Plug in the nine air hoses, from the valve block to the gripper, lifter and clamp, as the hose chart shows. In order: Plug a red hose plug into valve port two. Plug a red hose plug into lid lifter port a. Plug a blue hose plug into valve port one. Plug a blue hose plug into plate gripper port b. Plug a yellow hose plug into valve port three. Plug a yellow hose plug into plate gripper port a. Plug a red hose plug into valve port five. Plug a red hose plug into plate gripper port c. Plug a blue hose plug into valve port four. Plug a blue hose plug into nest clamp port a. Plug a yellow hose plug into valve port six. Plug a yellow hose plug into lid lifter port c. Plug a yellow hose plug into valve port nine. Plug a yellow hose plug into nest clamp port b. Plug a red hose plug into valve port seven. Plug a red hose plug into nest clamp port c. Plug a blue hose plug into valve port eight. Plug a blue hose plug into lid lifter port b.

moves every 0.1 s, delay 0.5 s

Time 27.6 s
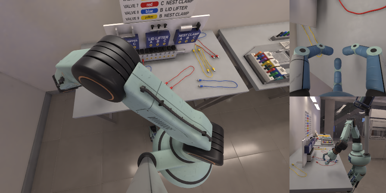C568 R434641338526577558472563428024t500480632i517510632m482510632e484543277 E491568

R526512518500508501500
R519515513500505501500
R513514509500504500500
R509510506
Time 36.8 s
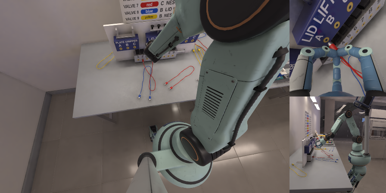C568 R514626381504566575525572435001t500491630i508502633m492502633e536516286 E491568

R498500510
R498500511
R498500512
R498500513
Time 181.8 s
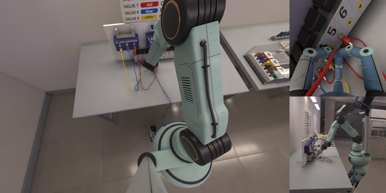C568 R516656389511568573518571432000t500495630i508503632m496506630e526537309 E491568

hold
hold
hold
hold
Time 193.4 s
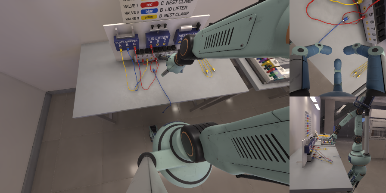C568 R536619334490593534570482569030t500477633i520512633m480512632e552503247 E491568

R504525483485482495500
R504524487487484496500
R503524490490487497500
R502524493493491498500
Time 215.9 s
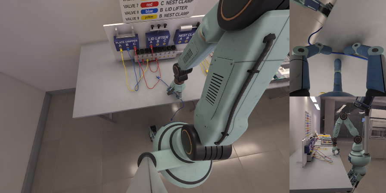C568 R558665317514598486476517596030t500477633i520512633m480512632e550521298 E491568

R500505500
R500505500
R500503500t500503500i497498500m502498501
Rt500505500i496498501m504498501
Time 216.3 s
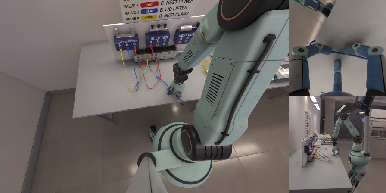C568 R558665317514598486476517596030t500477633i520512633m480512632e550521298 E491568

Rm504498500
Rt500504500i497498501m505497500
Rt500503500i496498501m505497500
Rt500504500
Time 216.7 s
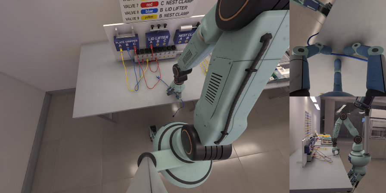C568 R558666317514598486476517596029t500477633i519511632m480512632e550522299 E491568

Rt500504500i496498501m505497500
Rt500504500i496498501m505497500
Rt500504500i496498501m505497500
R500501500t500505500i496498500m505497499
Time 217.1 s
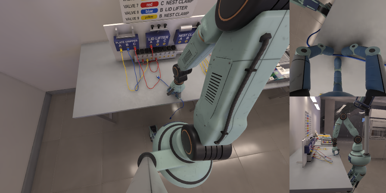C568 R558667317514598486476517596020t500482633i515509632m484509633e550522299 E491568

R500502500t500505500i496497500m506497499
Rt500506499i495497500m506497499
Rt500503498i498499499m503498498
R501502499t500506496i494497496m507496495
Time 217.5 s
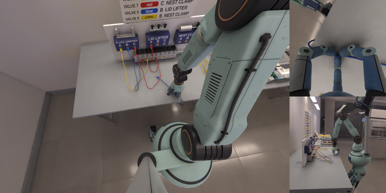C568 R558667317514598486476517596009t500487633i510506632m490506633e550523299 E491568

Rt500509494i490495493m511494492
Rt500510493i489494492m512493491
hold
hold
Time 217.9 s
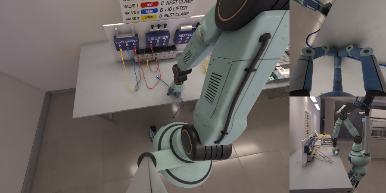C568 R558667318514598486476517596004t500489635i508504633m492504634e549523299 E491568

hold
hold
hold
hold
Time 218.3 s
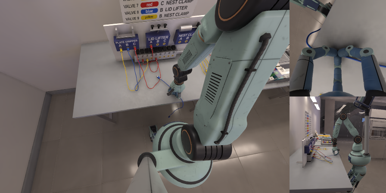C568 R558667317514598486476517596002t500490634i508504633m493504634e550523299 E491568

hold
hold
hold
hold
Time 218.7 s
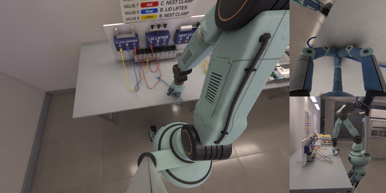C568 R558667317514598486476517596002t500491634i508504632m493504633e550523299 E491568

hold
R501496501
R503491502500501500500
R505483503500503500500
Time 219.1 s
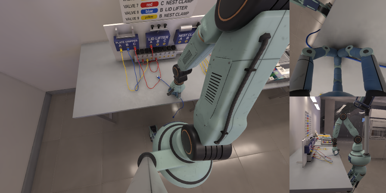C568 R558667317514598486476517596001t500491634i508504632m493504633e550523299 E491568

R506476505500504500500
R508468507500505499500
R510462508499505499500
R511460509499506500500
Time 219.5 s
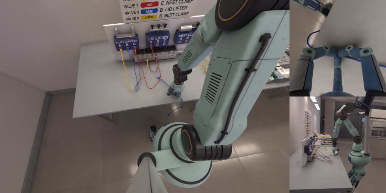C568 R559666317514598486476517596001t500491634i508504632m493504633e550522299 E491568

R511458512500506500500
R510458515500506500500
R509459517499506500500
R508460518499506499500
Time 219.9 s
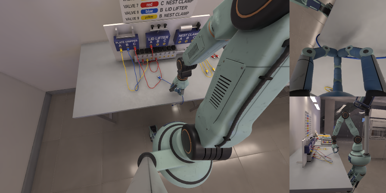C568 R561656320513598486481516597001t500491634i508504632m493504633e551516290 E491568

R508460521500507499500
R508461522500507500500
R508462523499506500500
R508462524499506499500
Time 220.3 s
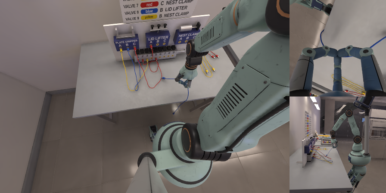C568 R566637325511598485490516598001t500491634i508504632m493504633e553510278 E491568

R507463525500506499500
R507464526500506500500
R508466528500507500500
R509468531500507500500
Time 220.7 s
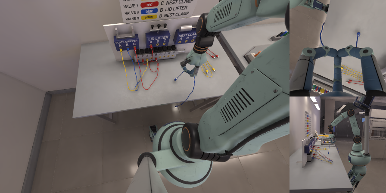C568 R569620333510598484499517599001t500491634i508504632m493504633e553508273 E491568

R509469532500506500500
R509472532500506499500
R508475531500505499500
R507480527500505500500
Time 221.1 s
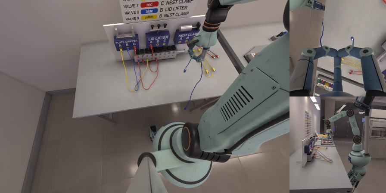C568 R572603344508598482508517598001t500491634i508503632m493503633e554509275 E491568

R506484523500504500500
R505488518500503500500
R503492512500502500500
R501496506
